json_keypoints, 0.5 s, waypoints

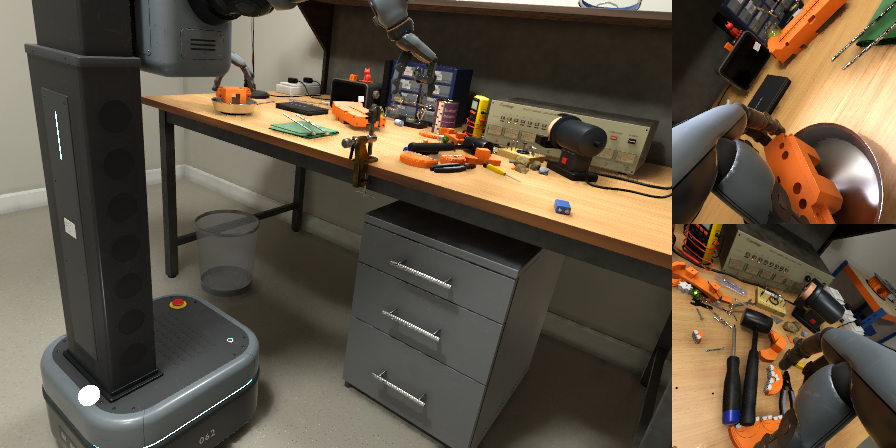R 544 -329 924, -1 0 -100, 71 -70 -1, 54, tips 17 -2 124, 28 94 125, 6 44 75, -13 41 67. L 519 332 833, 8 12 -99, -93 38 -3, 96, tips 17 14 121, 29 -108 122, 6 -108 124, -18 -102 121. Camera -538 -928 1044, 74 55 -38, 62 -78 10
{"right": {"points": [545.6, -328.4, 1044.4, 517.7, -302.9, 924.6, 570.5, -354.8, 924.2], "thumb": [16.8, -1.6, 123.7], "index": [27.9, 93.8, 125.1], "middle": [5.6, 44.0, 74.9], "ring": [-13.1, 40.6, 66.6]}, "left": {"points": [508.8, 316.7, 952.0, 465.0, 353.6, 831.6, 572.3, 309.7, 835.0], "thumb": [16.6, 13.8, 121.5], "index": [29.3, -108.4, 122.1], "middle": [5.6, -108.0, 124.1], "ring": [-17.6, -102.3, 120.9]}}

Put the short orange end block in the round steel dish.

{"right": {"points": [545.7, -328.5, 1044.3, 517.8, -303.0, 924.6, 570.5, -354.8, 924.1], "thumb": [16.9, -2.0, 123.6], "index": [27.6, 93.8, 125.1], "middle": [5.6, 43.4, 74.6], "ring": [-13.2, 40.6, 66.7]}, "left": {"points": [507.1, 315.7, 927.8, 464.8, 352.1, 807.5, 569.3, 309.3, 810.8], "thumb": [16.4, 11.4, 122.5], "index": [29.3, -106.9, 123.1], "middle": [5.6, -107.5, 124.6], "ring": [-17.8, -102.8, 120.9]}}
